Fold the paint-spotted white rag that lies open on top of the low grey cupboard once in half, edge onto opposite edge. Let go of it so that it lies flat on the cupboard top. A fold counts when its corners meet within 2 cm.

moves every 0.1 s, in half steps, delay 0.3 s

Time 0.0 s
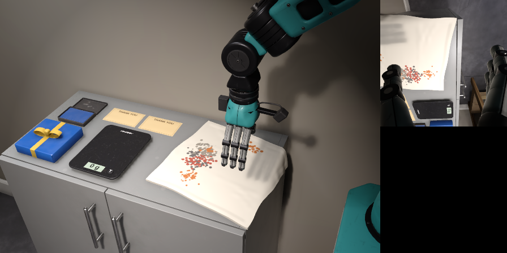C536 R520648436500600499458499409106t500436622i519562623m500562623r481562623

hold
R499502504500504500500
R499504511500510500500
R497508519500518500500
R494512524500524500500
R494516531500530500500
R495516535500534500500
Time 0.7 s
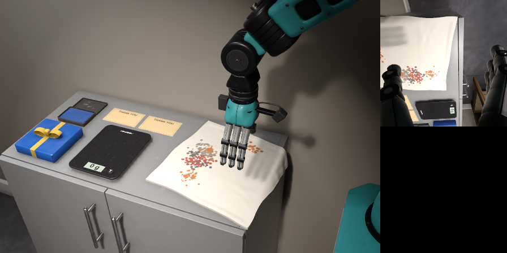C536 R520648437500600499453499412106t500436622i519562623m500562623r481562623

R494518537500536500500
R493518535501536502500
R494520537500538500500
R494518537500538500500
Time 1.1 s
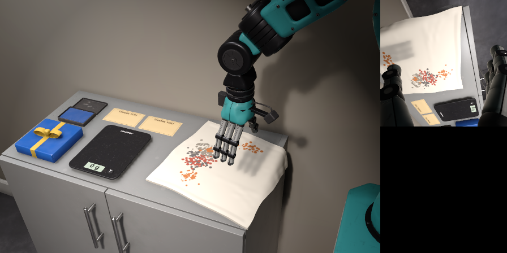C536 R519652444500600499434499425106t500436622i519562623m500562623r481562623

R492520538502538499500
R493520535502536499500
R493522535500536500500
R493522535501536502500
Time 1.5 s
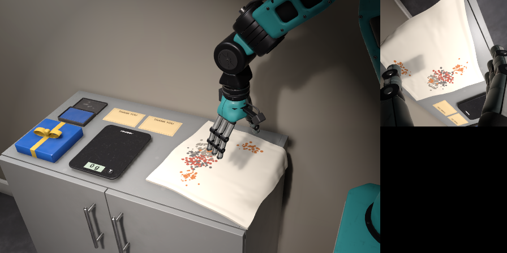C536 R517655452500600499416499445106t500436622i519562623m500562623r481562623

R495522535501538502500
R495522535500538500500
R493524535500536500500
R493526533500536500500
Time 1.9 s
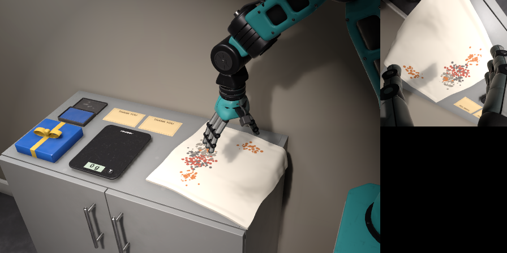C536 R516660460500600499405499470106t500436622i519562623m500562623r481562623

R494526531500536500500
R494528531502538499500
R496528530502538499500
R496530530500536500500
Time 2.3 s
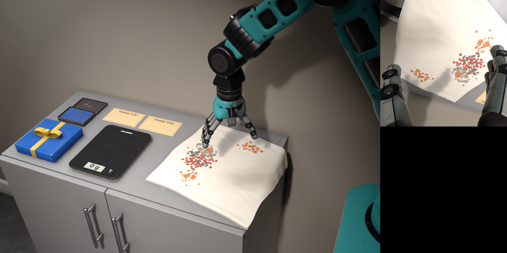C536 R515665467500600499400500497106t500436622i519562623m500562623r481562623

R495532528501536502500
R494532524501536502500
R494532524500538500500
R496536524500538500500
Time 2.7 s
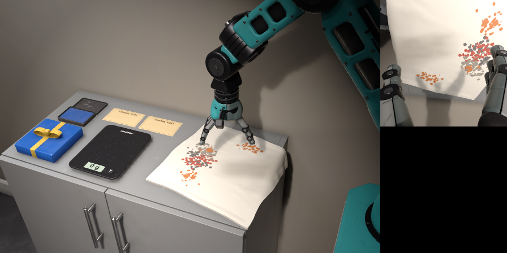C536 R514672473500600499403500524106t500436622i519562623m500562623r481562623

R497538519500536500500
R497538518500536500500
R498538515500536500500
R497540513502536501500
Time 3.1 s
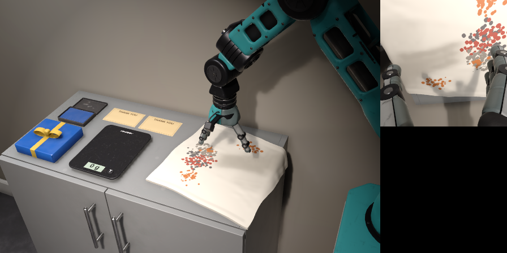C536 R513679478500600500414500550106t500436622i519562623m500562623r481562623

R497544511502530501500
R498552509500522500500
R500552508500512500500
R500548506
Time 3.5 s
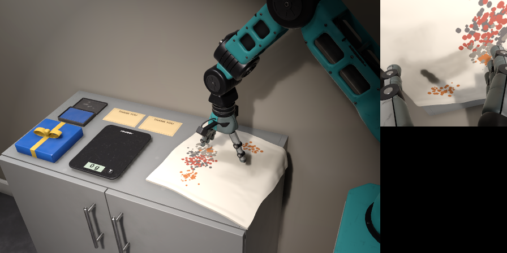C536 R512688482500600500430500571106t500436622i519562623m500562623r481562623

R499538502
R500528500
R500516500
hold
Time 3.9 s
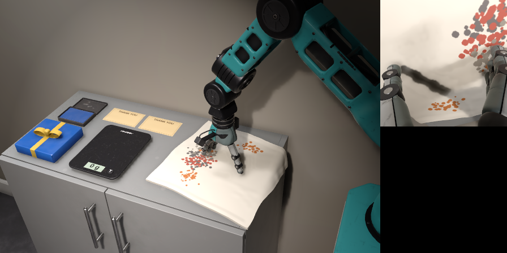C536 R512698483500600500436500577106t500436622i519562623m500562623r481562623

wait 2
R501506498
R501504498t500502501
hold
R500504500
hold
Rt500502501
R499504498
R488504493
R472504487500500500500t500503501
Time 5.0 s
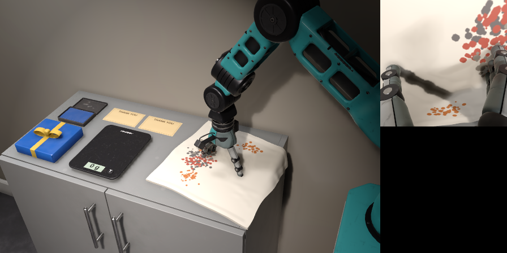C536 R512700483500600500436500576106t500435621i519563623m500563623r481563623

R462504482
R459504480500502500500
R464504483
R473502485
R485490492m500499500
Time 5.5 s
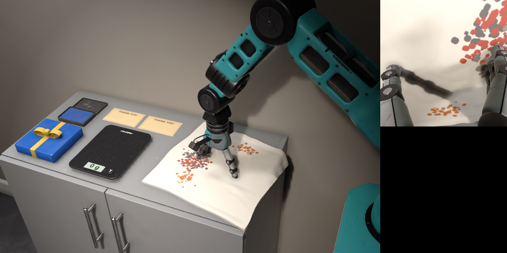C536 R507700481500600500436500577106t500436621i519563623m500563623r481563623

R493478496
R498480499t500501501
Rt500499500m500501500
hold
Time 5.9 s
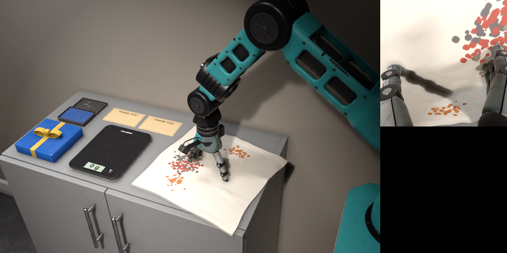C536 R501699479500600500436500577106t500437622i519563623m500563623r481563623

hold
R499478511500506500500t500503500i500496500m500496500r500496500
R497458526500514500500t500506500i500493500m500492500r500493500
R493450550501520502500t500509500i500491500m500490500r500491500
R488456570500524500500t500510499i500490500m500490500r500490500
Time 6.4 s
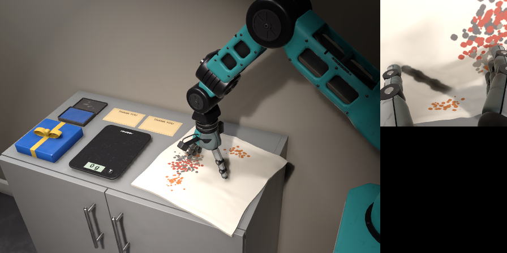C536 R501696478500600500436500577106t500436622i519563623m500563623r481563623

R487460587500526500500t500509499i500490500m500489500r500490500
R487468593500526500500t500508500i500489500m500489500r500489500
R486478599500528500500t500506500i500489500m500489500r500489500
R484484600500528500500t500506500i500489500m500489500r500489500
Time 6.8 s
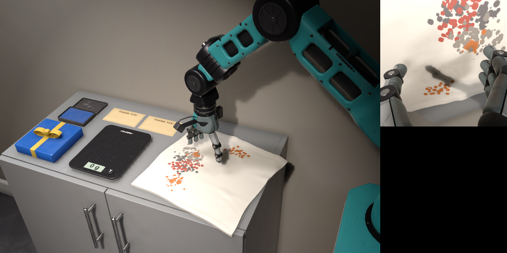C536 R500687488500600500447500585092t500445623i519553623m500552623r481552624

R484492598500528500500t500507500i500489500m500489500r500489500
R486498591501526502500t500508500i500489500m500489500r500489500
R489508580504522499500t500509500i500489500m500490500r500489500
R491516565510518497500t500510500i500495500m500495500r500495500
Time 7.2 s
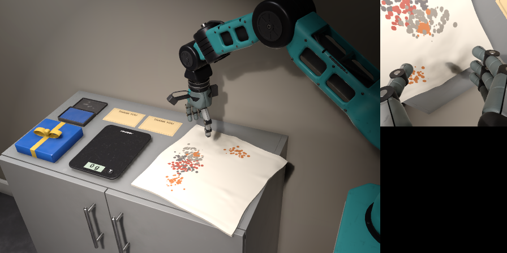C536 R497682509500600500465500594071t500453622i519540623m500539623r481540623

R492522540t500510500i500495500m500496500r500495500
R496522522t500509500
R498514509t500509500
Rt500506498i500496499m500495499r500496499
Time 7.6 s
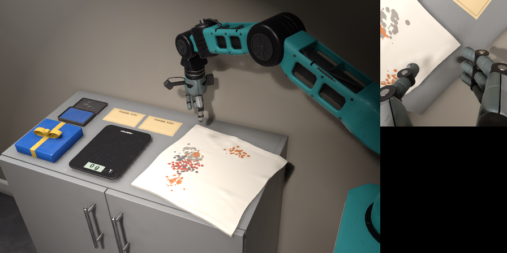C536 R495683526501600502481498598051t500462623i519528624m500528623r481528624

Rt500501499i500499499m500499499r500500499
Rt500502500r500500499
R500502500i500501500m500501500r500501500
R500514500504502499500t500502500
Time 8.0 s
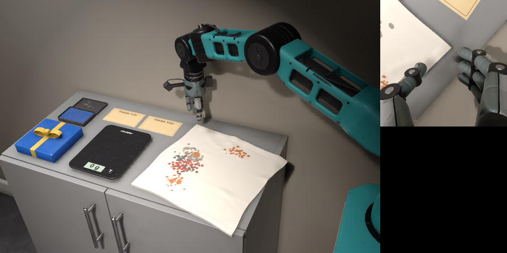C536 R494686529501600504482497598039t500471622i519525623m500525623r481525623

R500528500505502496500
R498538499502500499500
R500546500496500501500
R502544499496500501500
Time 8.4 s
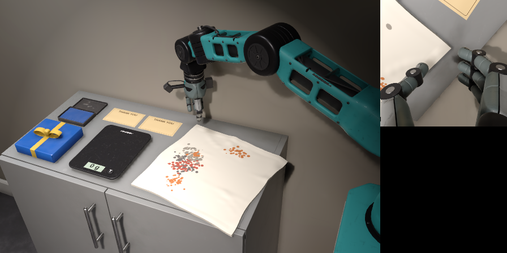C536 R494688529502600505483495598037t500473622i519525623m500525623r481525623

R500538500
R500528500
R500522500
hold
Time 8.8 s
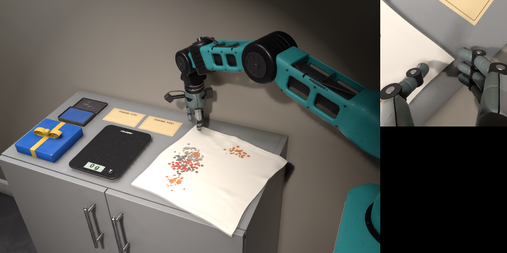C536 R494697529502600504483496598037t500473622i519525623m500525623r481525623

R500510500
hold
hold
R500506500
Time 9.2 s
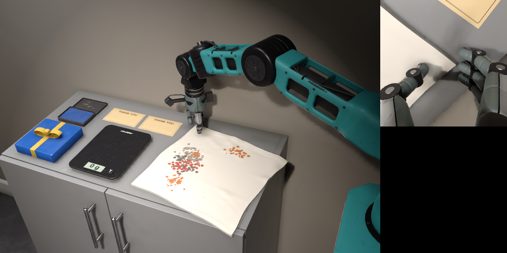C536 R494699529502600504483497598037t500473621i519525623m500525623r481525623

R500504500
Rt500500501
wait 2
Rt500503500i500497500m500497500r500497500
Rt500505500i500496500m500496500r500496500
Ri500496500m500496500r500496500
Rt500505500i500496500m500496500r500496500
Rt500505500i500496500m500496500r500496500
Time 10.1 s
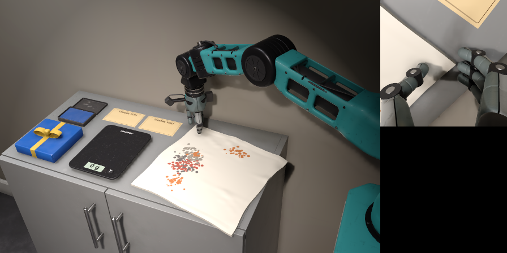C536 R494699529502600504483497598035t500474622i519523623m500524623r481524623

Rt500505500i500496500m500496500r500496500
Rt500505500i500496500m500496500r500496500
Rt500505500i500496500m500496500r500496500
Rt500505500i500496500m500496500r500496500
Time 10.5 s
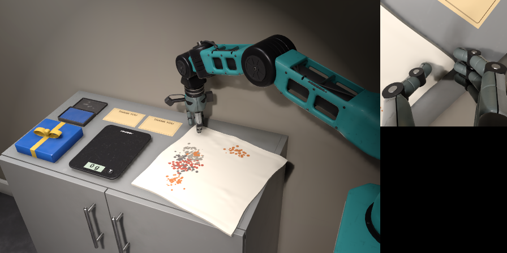C536 R494699529502600504483497598026t500478622i519519623m500519623r481519623

Rt500505500i500496500m500496500r500496500
Rt500505500i500496500m500496500r500496500
Ri500496500m500496500r500496500
Rt500504500i500496500m500496500r500496500
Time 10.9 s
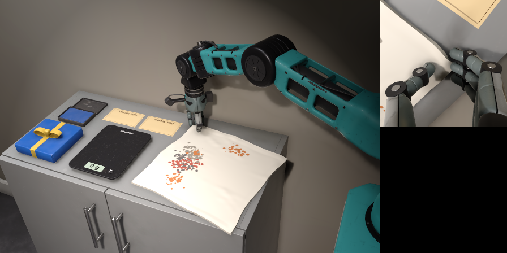C536 R494699529502600504483497598017t500482622i519514623m500515623r481515623

Rt500504500i500496500m500496500r500496500
Rt500504500i500496500m500496500r500496500
Rt500504500i500496500m500495500r500496500
Rt500504500i500496500m500495500r500496500
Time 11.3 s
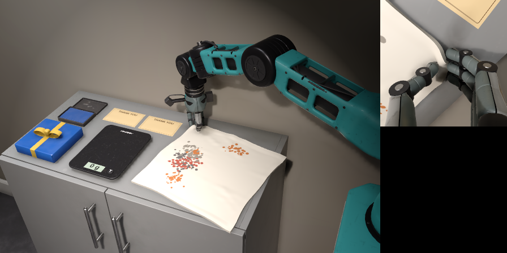C536 R494699529502600504483497598009t500486621i519510623m500510623r481510623

Rt500504500i500495500m500495500r500495500
Rt500504500i500495500m500494499r500495500
Rt500499500i500495500m500493499r500495500
Rt500501500i500497500m500495499r500497500
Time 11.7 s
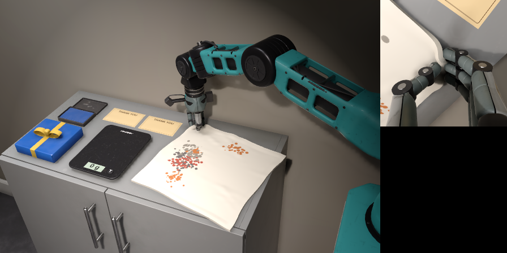C536 R494699529502600504483497598002t500490621i519505623m500507624r481506623

Rt500505498i500498499m500495498r500499499
Rt500509497i500497498m500494497r500498498
Rt500511496i500497498m500493496r500497498
hold
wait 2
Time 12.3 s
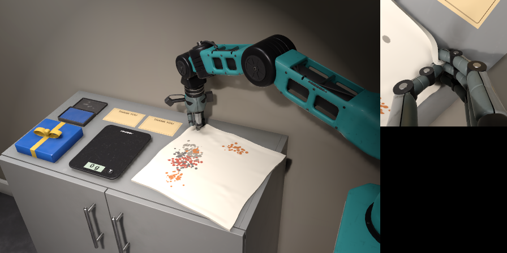C536 R494699529502600504483496598000t500492621i519499622m500506624r481500622

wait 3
R500490500
R499474498
R496458495
R494450493i500499500r500499500
R493450491498500501500m500492497
R491454490496500501500
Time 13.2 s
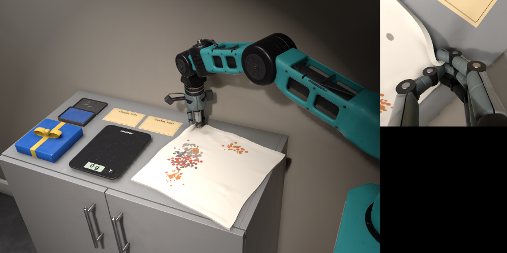C536 R494697529502600504483496598000t500496620i519499622m500505624r481499621

R493466490496500501500
R493474491r500499500
hold
hold
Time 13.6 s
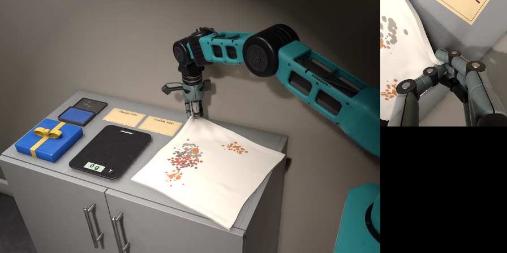C536 R493687527502600503483498598000t500496620i519498622m500506624r481498621

R500500500i500499500
hold
R499498498499500502500m500491497
R496484493
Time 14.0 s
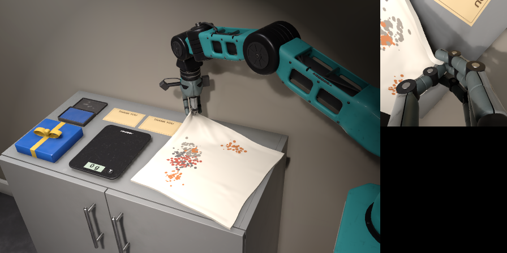C536 R492683526501600502483498599000t500496620i519498622m500506624r481497621

R490468486496500501500i500499499
R478454473
R474446466498500501500
R467446455t500506498
R464452452
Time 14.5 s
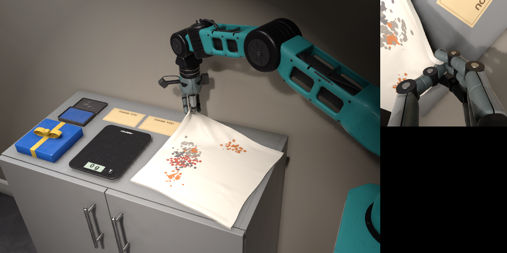C536 R491680524500600501483499599000t500496620i519497622m500505625r481497621

R458468445
R457484442i500499500m500491496r500499500
R453496434
R456504438
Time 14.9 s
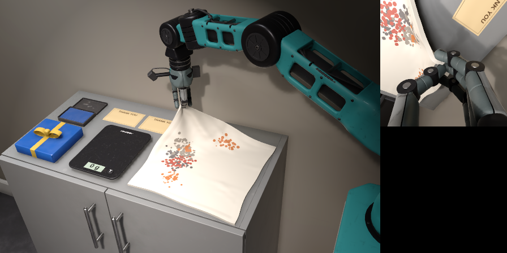C536 R484669515500600500483500598000t500496620i519497621m500505625r481497621

R460512445500506500500t500506497m500490496
R467516455500512500500
R474514468500518500500i500499500
R480512474499524502500
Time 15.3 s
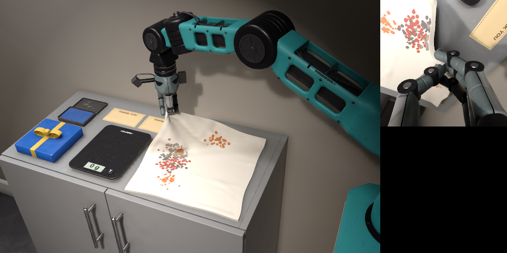C536 R474668503500600500483500598000t500496620i519497621m500505625r481496621

R483510478499528502500
R486510481500528500500r500499500
R486512479502526499500
R484512480502526499500
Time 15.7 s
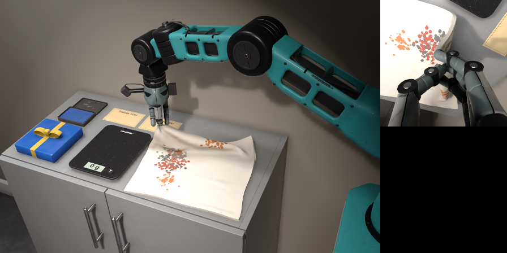C536 R468671495500600500496500600000t500497620i519496621m500505625r481496621

R484510480502526499500
R486510481504526499500
R486508479504526499500
R486508481504526499500
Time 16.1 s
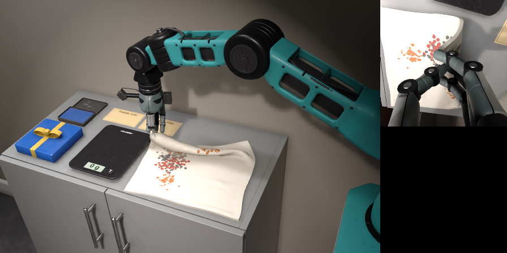C536 R465673490500600501516499599000t500497620i519496621m500506625r481495621

R487508483504526499500
R486508481506526498500
R487510483506526498500
R486510481504524499500
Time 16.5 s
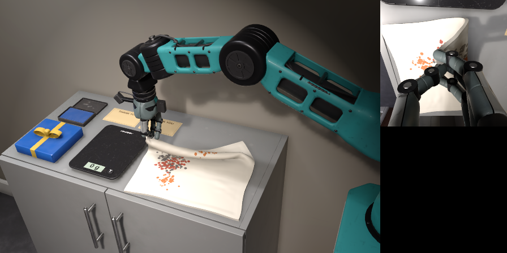C536 R462675487501600503534497594000t500497620i519495621m500506625r481495621

R489510484503524497500
R490510486503522497500
R490508488502518499500
R496504493502512499500
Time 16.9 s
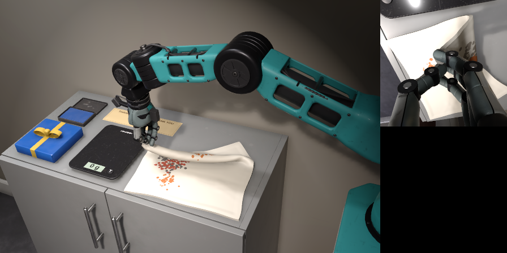C536 R459677483503600506552493585000t500497620i519495621m500506625r481495621

R497502497502506499500
hold
hold
hold
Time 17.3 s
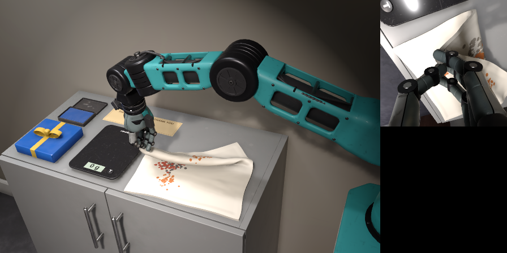C536 R458678480505600507562491578000t500497620i519495621m500506625r481495621

R496498495499506498500
R493496490501512498500
R492496486503516497500
R492494488503516497500
R490496486503516497500
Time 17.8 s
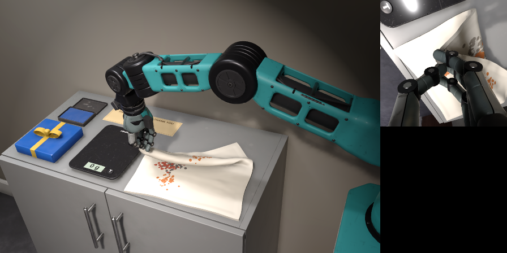C536 R457678480506600507564491576000t500497620i519495621m500506625r481495621

R489498484504516499500
R491502484504518501500
R494502485504516501500
R494502487502514501500
